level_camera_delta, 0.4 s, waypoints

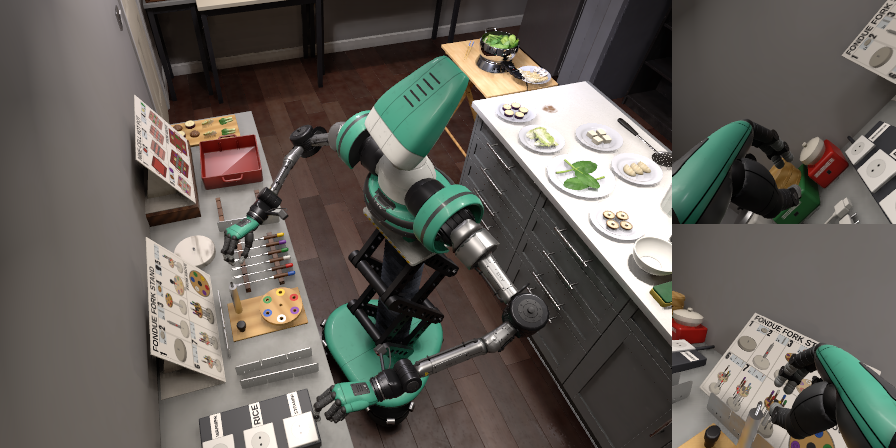R -308 1209 947, -17 80 -58, -69 -51 -51, 18, tips 15 32 124, 24 66 125, 6 65 125, -10 40 65, -21 39 59. L -25 1190 457, -57 74 -35, 77 63 8, 28, tips 15 -25 125, 24 -68 126, 6 -68 125, -10 -40 66, -21 -39 59. Base. Camera 1435, 0 74 67, 100 0 0

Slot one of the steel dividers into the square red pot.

R532544412518452511501t500497500i500498500m500500500r500500501l500500501 L500500499500500500498t500499500i500500500m500500500r500500500l500500500 B500500500
